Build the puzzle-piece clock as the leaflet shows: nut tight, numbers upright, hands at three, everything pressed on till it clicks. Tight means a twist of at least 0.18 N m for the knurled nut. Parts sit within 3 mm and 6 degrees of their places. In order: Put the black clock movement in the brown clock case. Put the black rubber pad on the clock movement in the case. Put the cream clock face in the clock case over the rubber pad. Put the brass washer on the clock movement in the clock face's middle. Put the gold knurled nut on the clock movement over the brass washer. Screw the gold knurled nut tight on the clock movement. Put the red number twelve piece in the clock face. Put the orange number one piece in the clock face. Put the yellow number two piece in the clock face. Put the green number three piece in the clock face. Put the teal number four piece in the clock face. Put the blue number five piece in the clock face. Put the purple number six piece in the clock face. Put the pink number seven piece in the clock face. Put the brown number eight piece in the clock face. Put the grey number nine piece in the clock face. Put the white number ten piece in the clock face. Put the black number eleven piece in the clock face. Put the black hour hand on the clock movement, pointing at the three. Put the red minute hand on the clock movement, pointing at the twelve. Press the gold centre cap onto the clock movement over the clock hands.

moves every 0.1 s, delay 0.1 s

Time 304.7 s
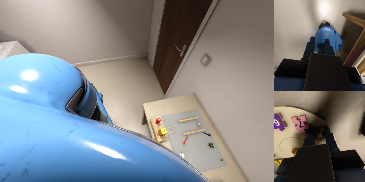C559 R654726138500600500481500598031e598631181 L424686334500600500599500515026e463650268

hold
hold
R500500500
R500492500
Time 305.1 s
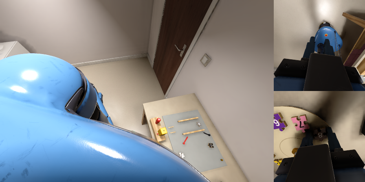C559 R654726138500600500481500598041e598631181 L424686335500600500599500515026e463650268

R500480501
R501467504500498500500
R501460509500494500500
R504466518500485500500
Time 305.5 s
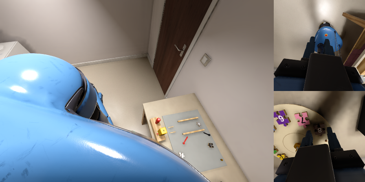C559 R654718139500600500479500598041e593635185 L424686335500600500599500515026e462650269

R507478528501476501503
R509489535501468501500
R510496540500463500500
R510500543500461500500
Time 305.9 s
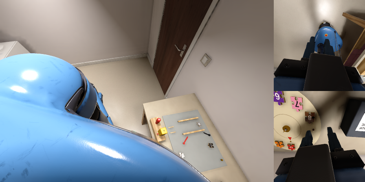C559 R657707150500600500448500585044e590639192 L424686335500600500599500515026e463650268

R510500543500460500500
R509500544500460500500
R508501544501461500500
R506501544501461500500
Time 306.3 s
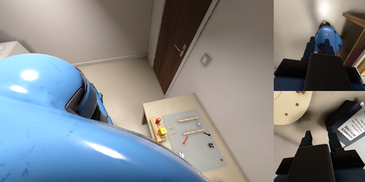C559 R661707170500600499408500539044e588642201 L424686335500600500599500515026e463650268

R502500544500461500500
R497500545500461500500
R494500545501460500500
R493499543501460501500
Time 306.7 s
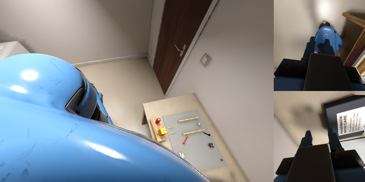C559 R662708190500600499402500480044e584644208 L424686335500600500599500515026e462650268

R494499543500461500500
R494500542500461500500
R493501541500460500500
R494500541501460500500
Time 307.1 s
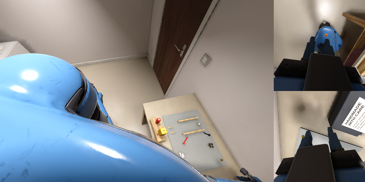C559 R659708209500600499432499427044e580646214 L424686335500600500599500515026e463650268

R493500542501461501500
R492500543500461501500
R492499543500461500500
R492499543501460500500
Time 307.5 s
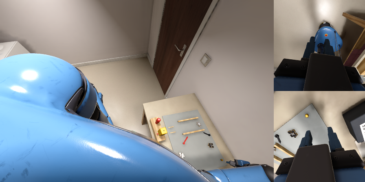C559 R656708228500600499487499401044e577647219 L424686335500600500599500515026e463650268

R492499542501461500500
R492499542501461500500
R493500543500461500500
R493500543500461500500
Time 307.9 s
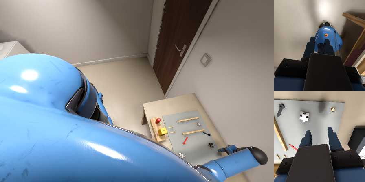C559 R653707247500600500546500411044e577647223 L424686335500600500599500515026e463650268

R493500543501460500500
R493501542501460501500
R493500542500461500500
R493500543500461500500
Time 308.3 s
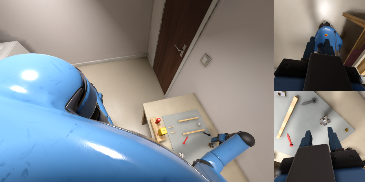C559 R650708266500600500589500455044e579645229 L424686335500600500599500515026e463650268

R494500543501461500500
R495500542501460500500
R495501541500461500500
R495501539500464500500
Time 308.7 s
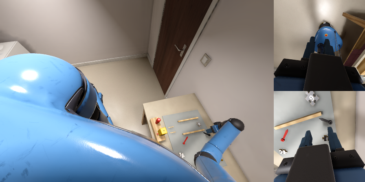C559 R647708285500600500599500514044e583642238 L424686335500600500599500515026e463650268

R494502534501469500500
R495507525501477500500
R497515515500486500500
R498524506500494500500
